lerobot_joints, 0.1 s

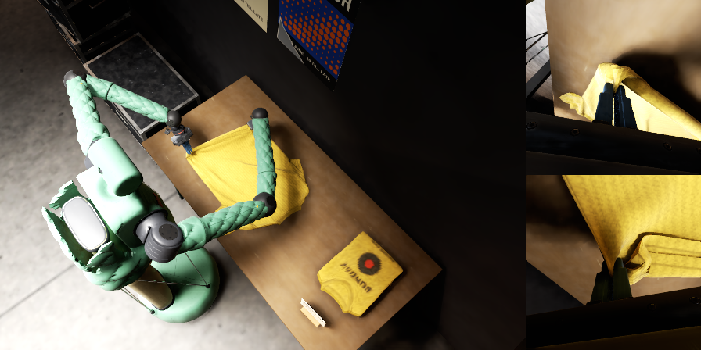R joints 58 7 -70 71 62 -72 147, 860 212 85, 9 37 -93, -100 3 -9, 4. L joints 53 80 -86 131 90 -47 149, 466 294 111, -5 -54 -84, 95 24 -21, 5. Torso joints 804. Base. Camera 95 -910 2184, 26 36 -90, 78 -62 -3
{"right_j1.pos": 58.2, "right_j2.pos": 7.0, "right_j3.pos": -69.6, "right_j4.pos": 71.2, "right_j5.pos": 62.2, "right_j6.pos": -71.7, "right_j7.pos": 147.1, "right_grip.pos": 3, "left_j1.pos": 53.0, "left_j2.pos": 79.5, "left_j3.pos": -86.1, "left_j4.pos": 130.9, "left_j5.pos": 89.7, "left_j6.pos": -47.4, "left_j7.pos": 149.0, "left_grip.pos": 4, "t1.pos": 803.8, "forward.pos": 0.0, "left.pos": 0.0, "turn_left.pos": 0.0}

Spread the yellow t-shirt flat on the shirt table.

{"right_j1.pos": 58.6, "right_j2.pos": 2.9, "right_j3.pos": -71.2, "right_j4.pos": 66.2, "right_j5.pos": 60.5, "right_j6.pos": -70.7, "right_j7.pos": 147.2, "right_grip.pos": 0, "left_j1.pos": 52.1, "left_j2.pos": 80.7, "left_j3.pos": -87.1, "left_j4.pos": 127.5, "left_j5.pos": 90.7, "left_j6.pos": -48.6, "left_j7.pos": 148.1, "left_grip.pos": 0, "t1.pos": 803.6, "forward.pos": 0.0, "left.pos": -0.1, "turn_left.pos": 0.0}
